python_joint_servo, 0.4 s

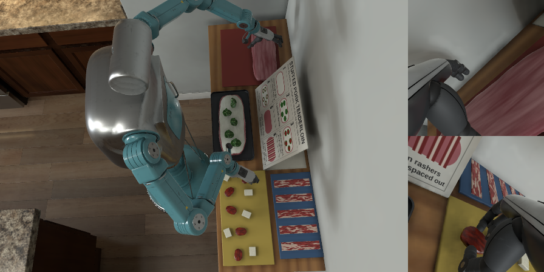R joints 30 46 -71 113 4 -84 100, 381 -243 885, 0 0 -100, 86 -51 0, 16, tips 17 25 107, 17 67 107, 6 44 67. L joints 78 48 -116 59 93 -17 12, 578 408 931, 0 0 -100, -100 10 0, 96, tips 15 32 111, 21 -125 112, 4 -125 113. Torso joints 452. Base. Camera 288 -636 2367, -4 39 -92, 99 -11 -9
right.servo_j([0.517, 0.799, -1.242, 1.966, 0.062, -1.472, 1.745])
right.gripper.move(0.016)
right.move_thumb(0.017, 0.025, 0.107)
right.move_index(0.017, 0.067, 0.107)
right.move_middle(0.006, 0.044, 0.067)
left.servo_j([1.368, 0.832, -2.032, 1.035, 1.619, -0.299, 0.209])
left.gripper.move(0.096)
left.move_thumb(0.015, 0.032, 0.111)
left.move_index(0.021, -0.125, 0.112)
left.move_middle(0.004, -0.125, 0.113)
torso.move(0.452)
base.move(0.000, 0.000, 0.000)

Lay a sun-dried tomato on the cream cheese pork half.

right.servo_j([0.532, 0.817, -1.221, 2.025, 0.093, -1.521, 1.726])
right.gripper.move(0.001)
right.move_thumb(0.018, 0.029, 0.105)
right.move_index(0.018, 0.062, 0.105)
right.move_middle(0.006, 0.044, 0.063)
left.servo_j([1.367, 0.831, -2.031, 1.034, 1.620, -0.299, 0.208])
left.move_thumb(0.014, 0.032, 0.110)
